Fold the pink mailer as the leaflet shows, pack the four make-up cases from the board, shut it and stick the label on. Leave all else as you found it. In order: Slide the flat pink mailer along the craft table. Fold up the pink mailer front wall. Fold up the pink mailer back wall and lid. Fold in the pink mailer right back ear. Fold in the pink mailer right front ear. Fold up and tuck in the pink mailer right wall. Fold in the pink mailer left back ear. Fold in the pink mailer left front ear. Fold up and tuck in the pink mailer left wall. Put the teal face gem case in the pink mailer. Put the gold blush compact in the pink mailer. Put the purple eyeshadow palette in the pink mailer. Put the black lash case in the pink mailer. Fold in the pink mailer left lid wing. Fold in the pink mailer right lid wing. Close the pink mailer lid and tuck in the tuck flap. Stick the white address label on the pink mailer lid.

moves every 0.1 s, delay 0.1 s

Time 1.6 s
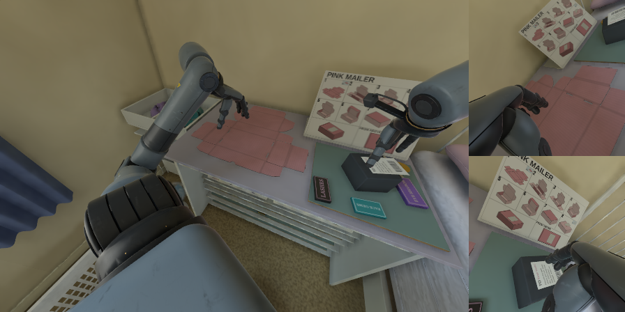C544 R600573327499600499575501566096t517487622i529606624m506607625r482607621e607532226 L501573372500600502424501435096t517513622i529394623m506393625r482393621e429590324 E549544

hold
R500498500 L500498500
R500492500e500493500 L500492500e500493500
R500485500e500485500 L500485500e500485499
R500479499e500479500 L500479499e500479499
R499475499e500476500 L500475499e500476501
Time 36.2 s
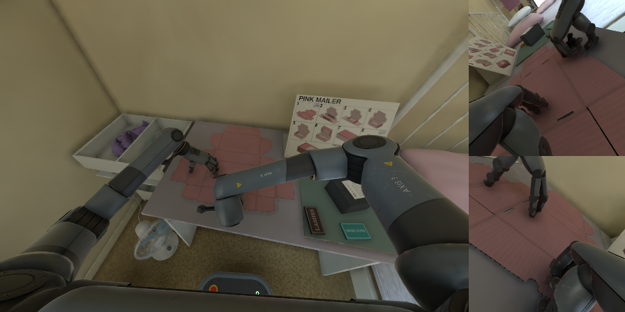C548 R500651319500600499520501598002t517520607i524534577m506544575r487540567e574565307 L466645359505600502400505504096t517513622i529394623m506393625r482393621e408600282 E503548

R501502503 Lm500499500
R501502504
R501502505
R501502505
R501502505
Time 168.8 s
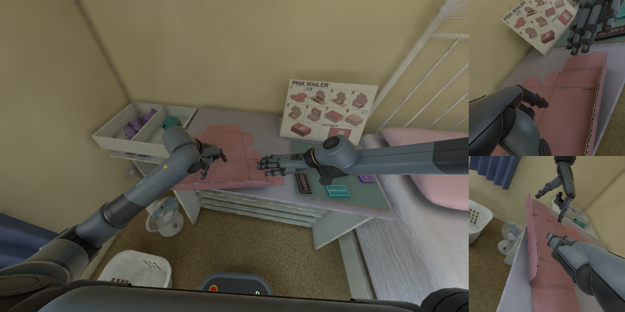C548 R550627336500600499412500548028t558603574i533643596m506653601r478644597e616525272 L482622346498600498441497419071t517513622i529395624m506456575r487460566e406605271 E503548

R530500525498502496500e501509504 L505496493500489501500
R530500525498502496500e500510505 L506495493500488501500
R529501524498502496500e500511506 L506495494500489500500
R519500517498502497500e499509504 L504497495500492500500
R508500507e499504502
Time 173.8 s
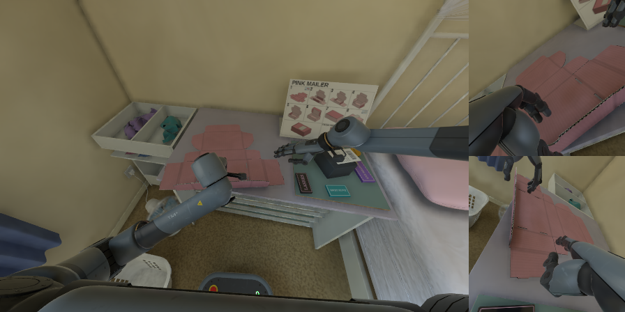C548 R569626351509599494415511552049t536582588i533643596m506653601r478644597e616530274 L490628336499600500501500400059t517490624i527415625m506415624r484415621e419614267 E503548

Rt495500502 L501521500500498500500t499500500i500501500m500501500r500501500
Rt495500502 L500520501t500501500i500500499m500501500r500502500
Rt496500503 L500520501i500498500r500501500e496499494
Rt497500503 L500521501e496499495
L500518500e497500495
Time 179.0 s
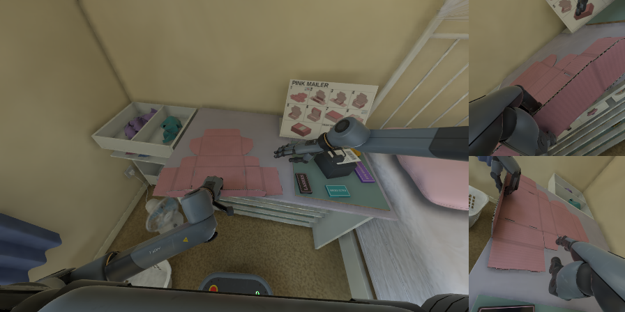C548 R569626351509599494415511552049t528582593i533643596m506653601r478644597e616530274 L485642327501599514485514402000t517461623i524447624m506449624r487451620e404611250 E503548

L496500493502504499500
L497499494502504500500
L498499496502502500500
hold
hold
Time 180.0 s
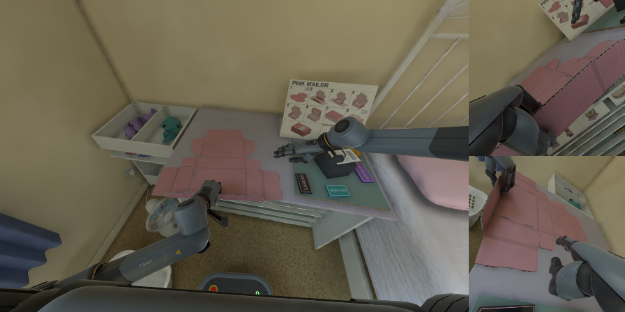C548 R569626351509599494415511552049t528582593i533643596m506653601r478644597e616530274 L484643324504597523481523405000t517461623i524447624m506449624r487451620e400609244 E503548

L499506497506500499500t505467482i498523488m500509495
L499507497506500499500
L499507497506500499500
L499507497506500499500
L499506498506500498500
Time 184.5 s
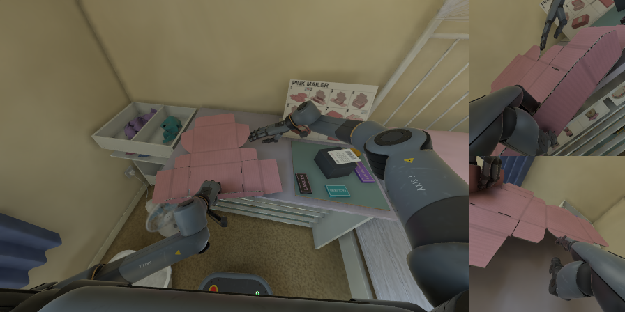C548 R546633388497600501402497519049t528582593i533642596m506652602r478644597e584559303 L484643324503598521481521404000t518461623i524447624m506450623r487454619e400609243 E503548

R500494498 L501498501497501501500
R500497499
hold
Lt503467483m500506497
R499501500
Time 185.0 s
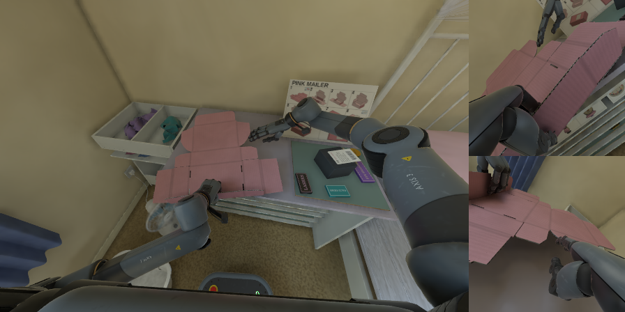C548 R546631387498600500401498514049t528582593i533642596m506652602r478644597e583558304 L484643324503598517480518404000t518461623i524447624m506450623r487454619e400609245 E503548

R500506499501502501500 L499501499502500500500
R501511498501504502500 L500502498504500500500
R502513497501506503500 L500503498505500500500
R502513497501506503500 L500503498505501499500
R501514497500506502500 L499504498504501499500e496497494
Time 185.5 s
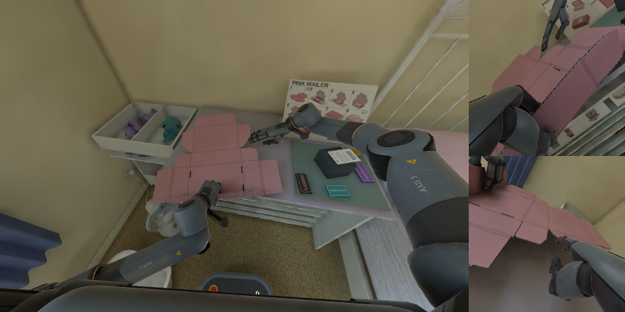C548 R546635387496600502402495521049t528582593i533642596m506652602r478644597e586559303 L484643324503597523481523405000t518461623i524447624m506450623r487454619e400609243 E503548

R501514498500506502500 L499504498504500499500e497497495
R503514497501505502500 L500504498505500499500
R506512496501504502500 L500503498505500499500
R508510495501504502500 L500503498504500499500
R509510495501504502500 L500503498504500499500t502467483m500505497r500502499
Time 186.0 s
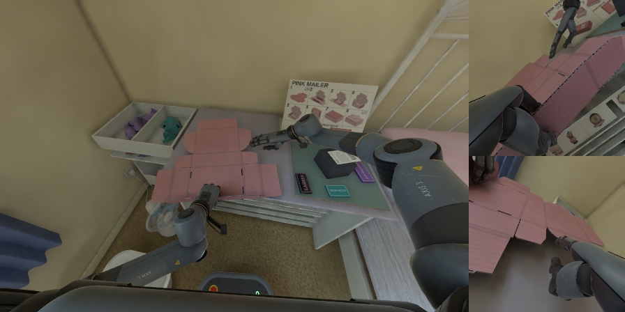C548 R548643385492600503405492530049t528582593i533642596m506653602r478644597e590562300 L484645323505595531482532407000t518461623i524447624m506450623r487454619e399608239 E503548

R508510495501503502500 L499504499505501499500
R509511495501503502500 L499505499504501499500
R509510496501503502500 L499505499504500499500
R509510496500503502500 L500504499504500499500
R506506498 L500503499503500499500
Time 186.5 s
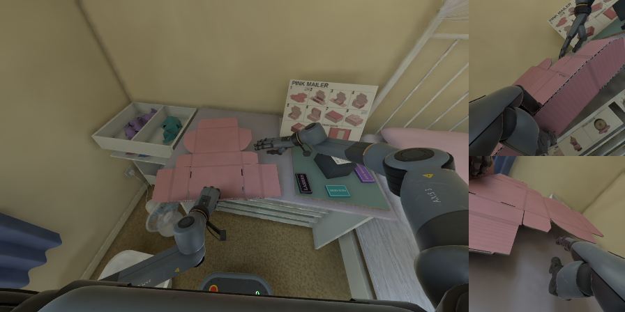C548 R553648383489599505407488535049t528582593i533642596m506653601r478644597e595565297 L484647323506592539482540410000t518461623i524447624m506450623r487454619e399608235 E503548

R502503499 L500502500
hold
hold
hold
hold
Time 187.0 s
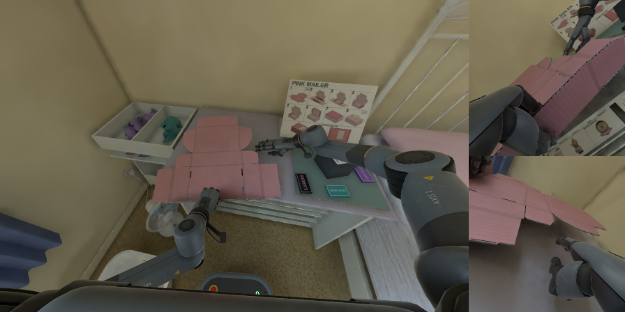C548 R554649382488599505408487536049t528582593i533642596m506653601r478644597e596566296 L484647323507591541482542411000t518461623i524447624m506450623r487453619e399608234 E503548

hold
R499499501 Lt502468483i498526485m500504498r500503498
hold
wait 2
R503500499500501500500 L499501500499503500500
R507501497 L499501500499505500500
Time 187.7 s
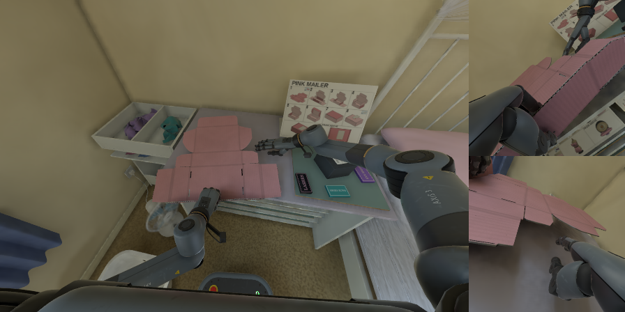C548 R554649382488599505408487536049t528582593i533642596m506653601r478644597e595566296 L484647323507591541482541411000t517461623i524447624m506450623r487453619e399608234 E503548

R508501497501501501500 L500500501500506500500
R508500497501501501500 L500500501500506500500
R508500497500501500500 L500501500500506500500
R508501496500501500500 L500501500500506499500
R508501496500502501500 L500501500500506500500
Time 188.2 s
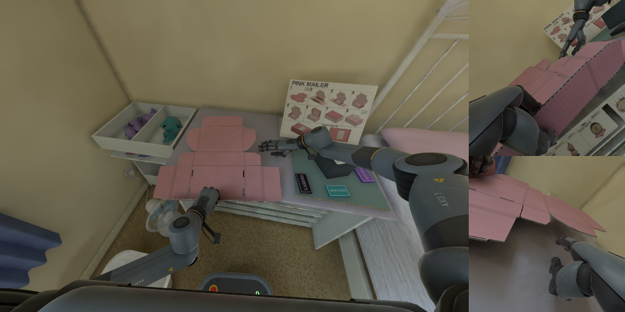C548 R558649381488599506409486538049t528582593i533642596m506653601r478644597e599566294 L483647322511591540473541413000t517461623i524447624m506450623r487454618e396605235 E503548

R508501496 L500500501500506500500m500503499r500501500
R508501497500501500500 L500500501500507500500
R508500498500501500500 L499501501500507500500
R507500497500502501500 L499501501500506500500
R507500496 L500501500500506499500
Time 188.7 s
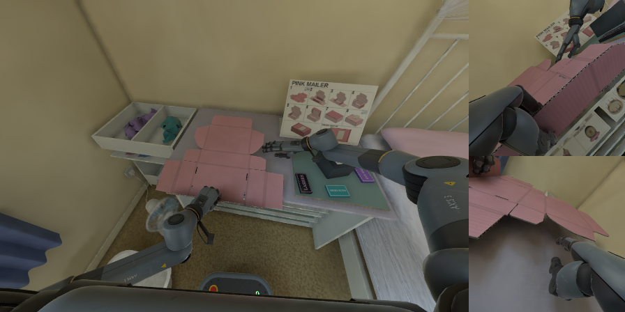C548 R562649379487599507410485541049t528582593i533642596m506653601r478644597e602566291 L483647323515591538463541417000t517461623i524447624m506450623r487454619e392601237 E503548

R508501496 L500500501500506499500
R508501497500501500500 L500501501499506500500
R507501497 L500501501500506500500m500503499r500503499
R507500497500501501500 L500501500500506500500
R508500497500502501500 L500501500500506499500
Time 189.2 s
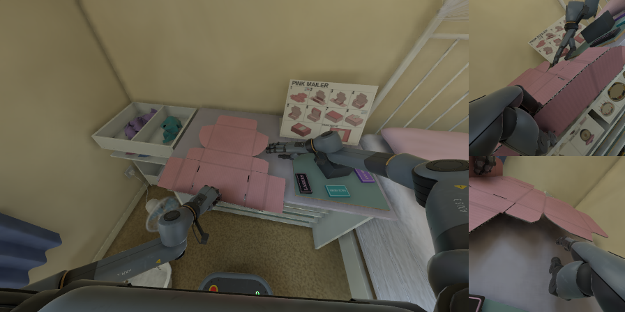C548 R566650377486599507411485543049t528582593i533642596m506653601r478644597e605565289 L483647322519591537455541421000t517461623i524447624m506450623r488454619e389598239 E503548

R508501498 L500500500500506499500
L499501500499504500500i498528484
L500501501
R500500500 L500501501500501500500
hold
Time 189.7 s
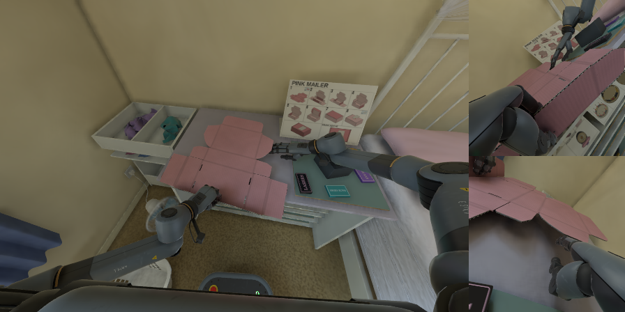C548 R568650376486599507412484544049t528582593i533642596m506653601r478644597e606565287 L483647322521591535450541424000t517461623i524447624m506450623r487454619e387595241 E503548

hold
R495502501501499501500
R490503502501499502500
R487504503501498502500
R487504503501498502500
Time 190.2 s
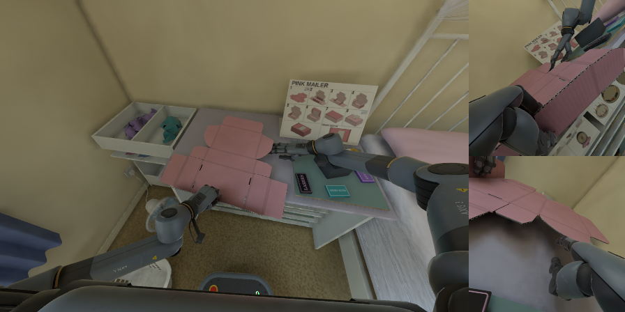C548 R566651376484598508411482543049t528582593i533642596m506653601r478644597e606566288 L483647323521591535450541424000t517461623i524447624m506450623r487454619e387595241 E503548

R487504502501498502500
R487503503501498502500
R487503503501498502500
R487502503501498502500
R487501503502499503500e495502504 Lt502468484m500502500r500503498
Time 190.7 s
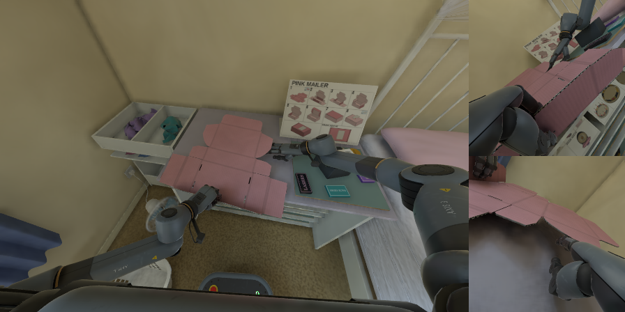C548 R558653378480598509411478539049t528582593i533642596m506653601r478644597e602570290 L483647323521591535450541424000t517461623i524447624m506450623r488454619e387595241 E503548

R487500503502499503500e496502503
R487499502501499503500e495504502
R488500502501499503500
R488500503501499503500
R487500502501498502500
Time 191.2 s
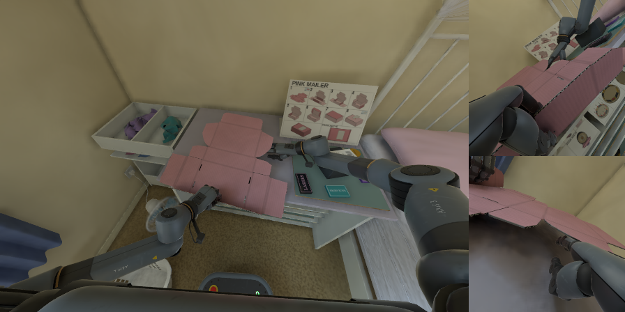C548 R552653379474596511411472536049t528582593i533642596m506653601r478644597e599572291 L483647323521591535450541424000t517461623i524447624m506449624r488454618e387595241 E503548

R492499502501499501500
hold
hold
hold
L501498501498501501500
L501497502495501503500
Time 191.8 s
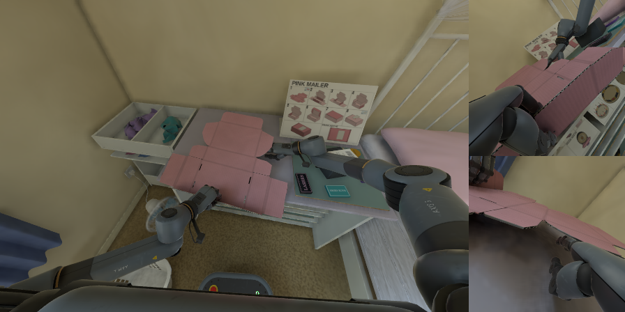C548 R549653380473595512411470535049t528582593i533642596m506653601r478644597e597574292 L483647323522591535450541424000t517461623i524447624m506449624r488454618e387595241 E503548

L501496503494500504500
L501495502494500504500e495488523
L501495501495501504500e495488522
L501495501495501504500
L501496502494500504500
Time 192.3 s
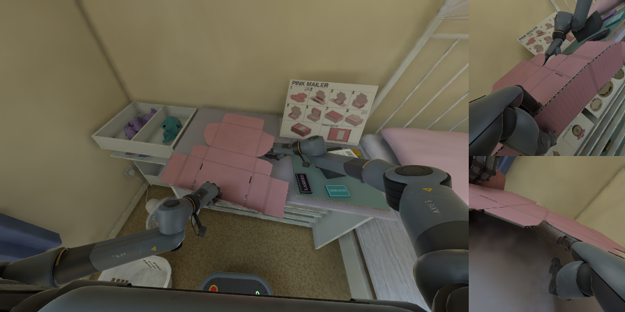C548 R549652380472595512411470535049t528582593i533642596m506653601r478644597e597573292 L483645323516595527448531421000t517461623i524447624m506449624r488454618e385590252 E503548

L501495502494500504500
L501495502495501504500
L501495502495501503500
hold
L500498500499501501500
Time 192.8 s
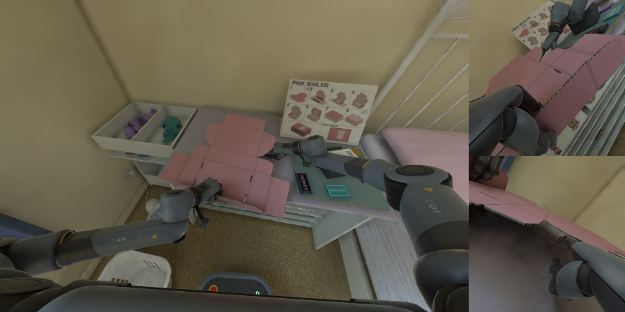C548 R549652380472595512411470535049t528582593i533642596m506653601r478644597e598573292 L484643324510598517446519418000t517462623i524447624m506449624r487454618e384586260 E503548

hold
L500500500500500501500
hold
hold
Lt501475489i498522489r500501499
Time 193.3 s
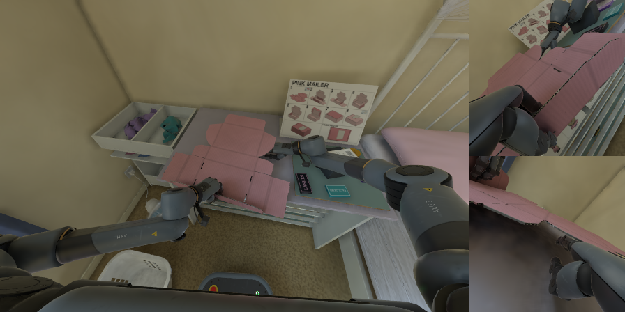C548 R549652380472595512411470535049t528582593i533642596m506653601r478644597e598573292 L484643324509598516446518418000t517462623i524447624m506449624r487454618e384585261 E503548

Lt500491497i499508497m500501500r500501500
Lt500501500i500499500m500499500r500499500
Lt500501500i500499500m500498500r500499500
Lt500501500i500498500m500497500r500498500
Lt500501499i500498500m500497500r500497500
Lt500504500i501494500m500493500r499492501
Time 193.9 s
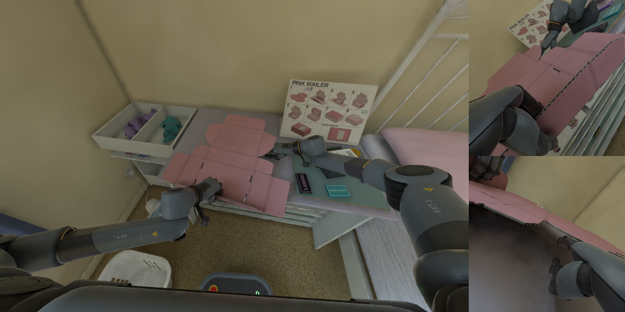C548 R549652380473595512411470535049t528582593i533642596m506653601r478644597e598573292 L484643324509598516446518418002t517465624i524445625m506447624r487453619e385585261 E503548

Lt499511500i501488500m500487500r499486501
Lt499516500i501485500m500486500r498483502
Lt500517500i502483500m500485500r498482502
Lt500517500i502483500m500483500r498482501
Lt500517500i502483500m500482500r498479501
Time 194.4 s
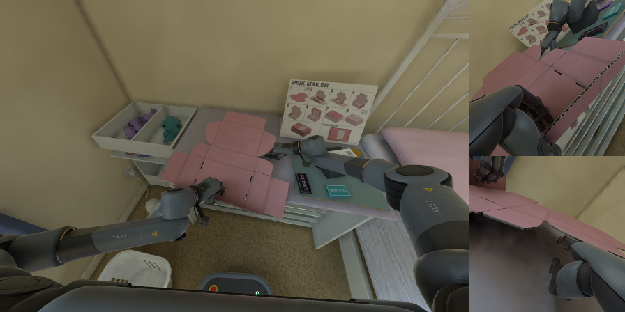C548 R549652380473595512411470535049t528582593i533642596m506653601r478644597e598573292 L484643324509598516446518418034t517480623i526428625m506431624r486433621e385585261 E503548

Lt500514500i501485500m500482500
Lt500508500r499487500
hold
hold
hold
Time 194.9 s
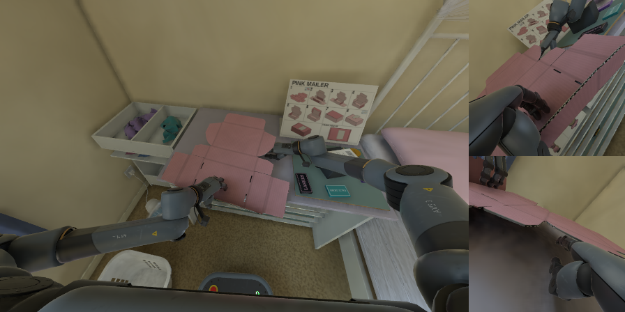C548 R549652380473595512411470535049t528582593i533642596m506653601r478644597e598573292 L484643324509598516446518418074t517499624i528408625m506408624r483409622e385585261 E503548

L500498499
L500497500
L500496500
L500495501
L501496502499498500500
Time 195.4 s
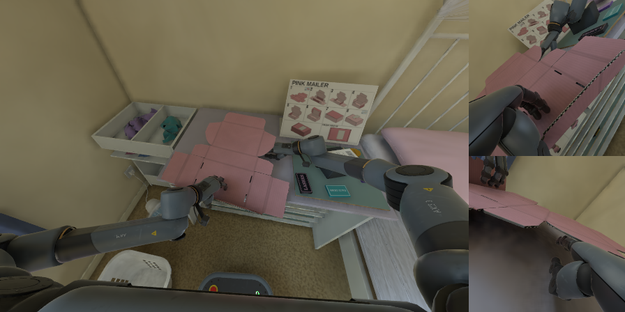C548 R549652380473595512411470535049t528582593i533642596m506653601r478644597e598573292 L484641324509598516446518418075t517499624i528408625m506408624r483408621e384585261 E503548

L503498502499495501500
L503499502499494501500
L503499501499494501500
L503498502499493501500
L503499502499493501500
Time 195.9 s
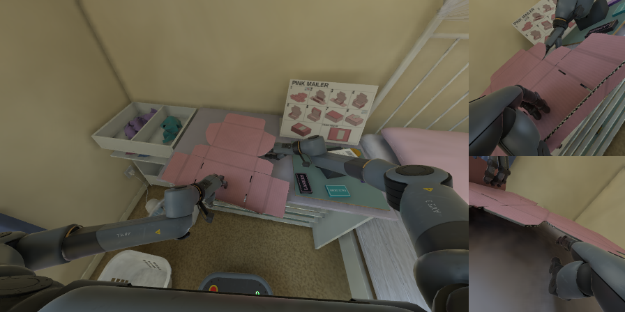C548 R549652380473595512411470535049t528582593i533642596m506653601r478644597e598573292 L485640325507599515452516414075t517499624i528408625m506408624r483408621e386588263 E503548

L504501505499494500500
L507503507499494500500
L508504509500494500500e512510510
L508504510500494500500e512509509
L504503507
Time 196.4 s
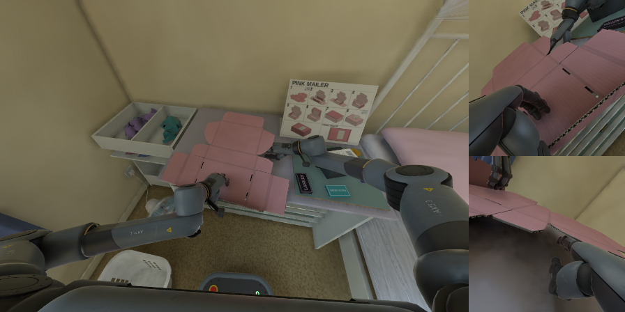C548 R549652380473595512411470535049t528582593i533642596m506653601r478644597e598573292 L488641328505599514463514408075t517499624i528408625m506408624r483408621e392594266 E503548

hold
hold
hold
hold
L501502500
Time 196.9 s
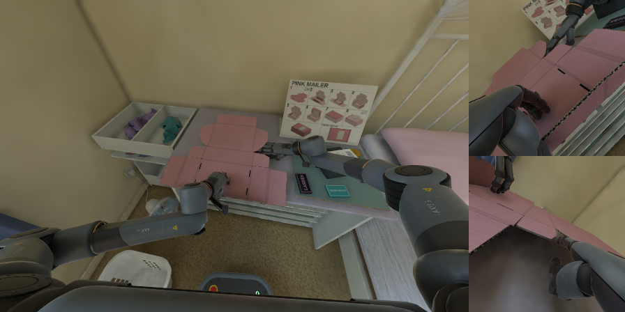C548 R549653380473595512411470535049t528582593i533642596m506653601r478644597e597574292 L489642330504599514466514407075t517499624i528408625m506408624r483408621e394595267 E503548

L500504500
L500505500
L500505500
L500505500
L500505500
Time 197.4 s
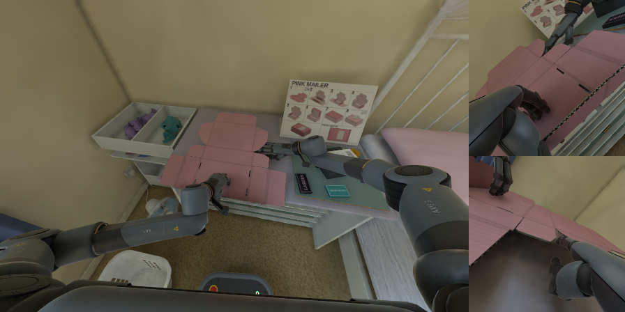C548 R549653380473595512411470535049t528582593i533642596m506653601r478644597e597574292 L489644330504599514466515407075t517499624i528408625m506407624r483408621e394596267 E503548

L500506500
L499507500
R500500500 L499506500m500500501
hold
hold
L499507500
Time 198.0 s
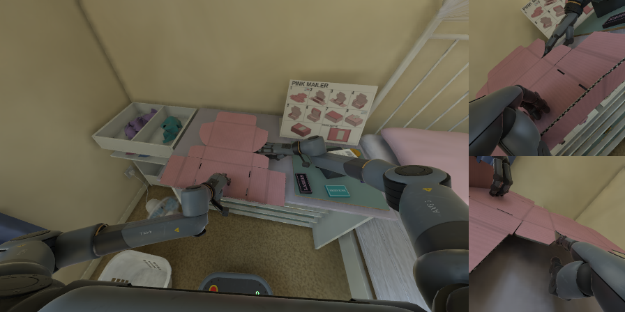C548 R549653380473596512411470535049t528582593i533642597m506653602r478644597e597574292 L489645331504599515466516407074t517499624i528408625m506408624r483408621e394597266 E503548

L499509500m500499502
L499511500
L499512500
L499513500
L499513500m500498502
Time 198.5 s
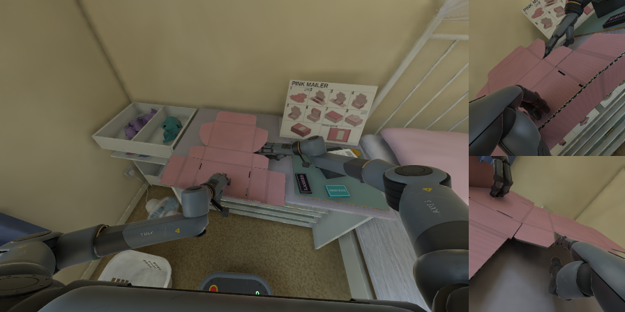C548 R549653380473596512411471535049t528582593i533641598m506653601r478644597e597574292 L489646331505598517466518408074t517499624i528408625m506409624r483408621e395597266 E503548

L499513500496500501500
L499513500m500497503
L499514500
Lm500496503
hold
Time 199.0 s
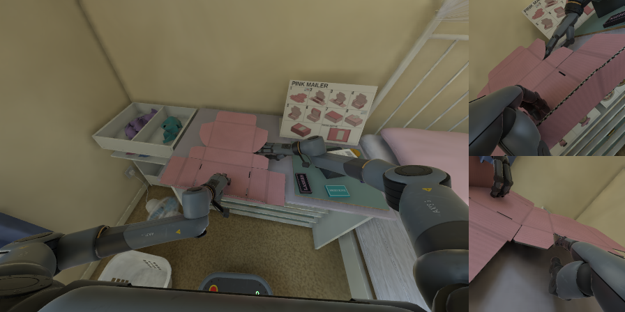C548 R549653380473596512411471535048t528582593i533640599m506653601r478644597e597574293 L489646332504598518466519408074t517499624i528408625m506409624r483408621e395598266 E503548

L499514500m500495503
L499515500
hold
Lm500494503
hold
Lm500494503
L499513500t500505500i500495500m500487502r499494500
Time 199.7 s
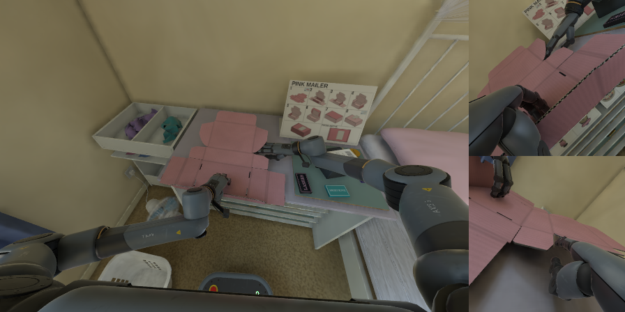C548 R549653380473596512411471535048t528582593i533640599m506653601r478644597e597574293 L490646332505598519466519408074t517499624i528408625m506409624r483408621e395598266 E503548

L499510500t500510499i501489500m500480501r499490500
L499508500t500513498i501488499m500473500r499489500
L499508501i501492498m500473498r499492500
L499506501m500485497r499495499
Ri499500500
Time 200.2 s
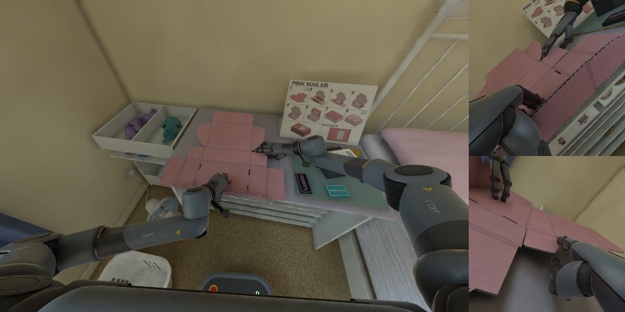C548 R549653380473596511411471535049t528582593i533642597m506652603r478644597e597573292 L489647331504599517466517407096t516512622i529396624m506381623r482395622e395598265 E503548

Lm500499500
Li500497499m500503501r500499500
Ri500501500 L499505500m500505502
Li500497499m500508502
L499505500i500497499m500510503
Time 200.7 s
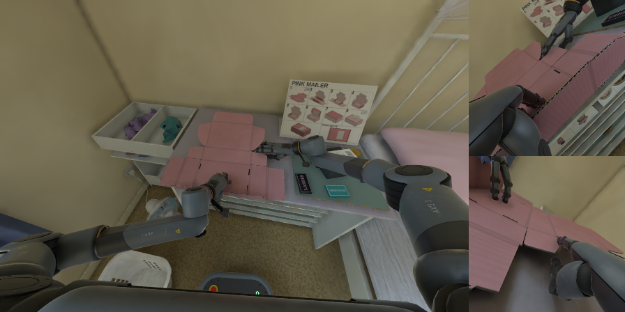C548 R549653380473596511411471535049t528582593i533643597m506652603r478644597e597573292 L489647331505599516466517407096t516513622i529395624m506378622r482393621e395598266 E503548

Lm500513503
Ri500499500 L499506500m500515503
Lm500518503
Lm500520503
Ri500501499 Lm500521503
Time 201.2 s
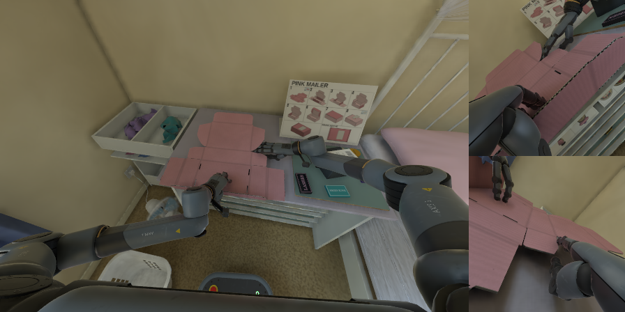C548 R549653380473596511411471535048t528582593i533642597m506651603r478644597e597574292 L489647331505599517466517408096t516513622i529393623m506384622r482393621e395598266 E503548

Li500501500m500520503
Lm500519503
Lm500518503
Lm500518503
Lm500517503
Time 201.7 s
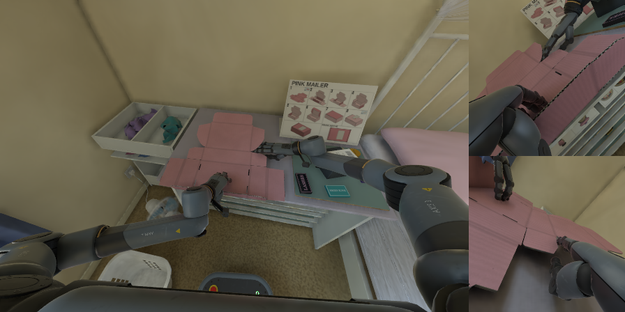C548 R549653380473596511411471535048t528582593i533642597m506651603r478644597e597574292 L489646331505598517466518408096t516513622i529394623m506392623r482393621e395598266 E503548

Lm500517503
L498507497m500516503
hold
hold
hold
L498507498
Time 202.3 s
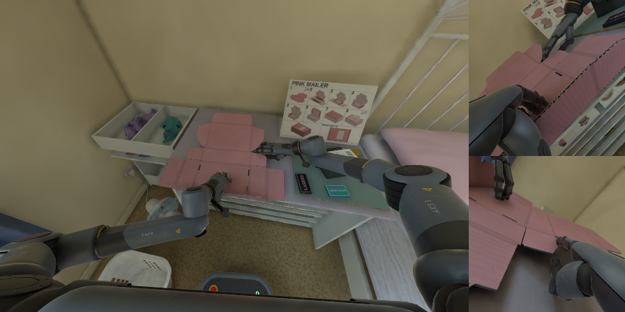C548 R549653380473596512411471535048t528582593i533642597m506651603r478644597e597573292 L489646331505598517466518408096t516513622i529393623m506395625r482393621e395598266 E503548

Lm500513502
hold
Lm500512502
Lm500511502
hold
L498506498m500510502
hold
L499507498
Lm500509502
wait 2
L498506498m500509502
Lm500508502
hold
L499507499m500508502
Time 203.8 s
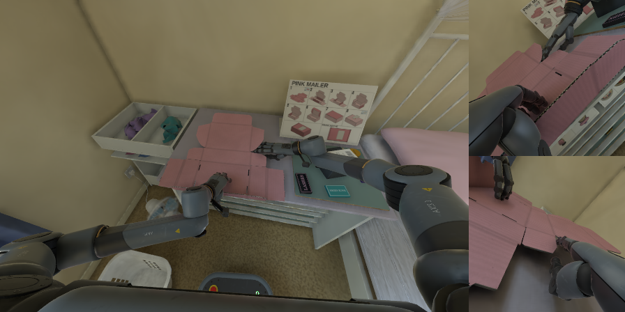C548 R549653380473596512411471535048t528582593i533642597m506651603r478644597e597574292 L489646331504599517466517408096t516513622i529393623m506394625r482393621e395597266 E503548

hold
hold
L499506498m500507501
hold
Lm500506501
L499506499
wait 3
Lm500506501
L499506499497499500500m500505501
L499506501497498500500
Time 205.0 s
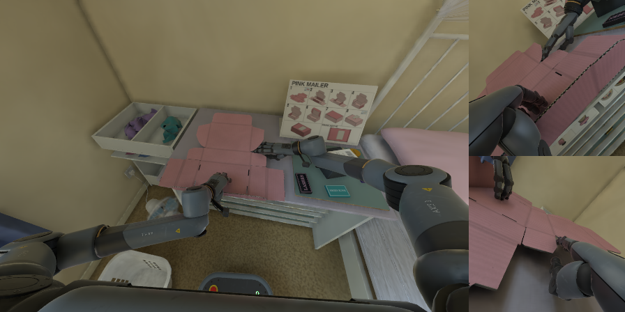C548 R549653380473596512411471535048t528582593i533642597m506651603r478644597e597574292 L489646331504599517466517408096t516513622i529393623m506394625r482393621e395598266 E503548

L500505502497498501500
L499505503497498501500
L499505503497497501500m500503501
L499505503497497501500m500501501
L499505503497497500500m500500501
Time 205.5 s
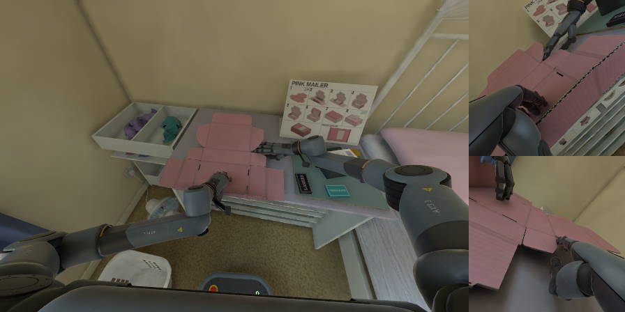C548 R549653380473596512411471535049t528582593i533643596m506651603r478644597e597573292 L490646332504599516469517406096t516513622i529393623m506397625r482393621e396599267 E503548

L499505503497497500500m500499501
L499505503498497501500m500497500
L499505504498497501500m500496500
L499505505498497500500m500495500
L499505505498497500500m500493500
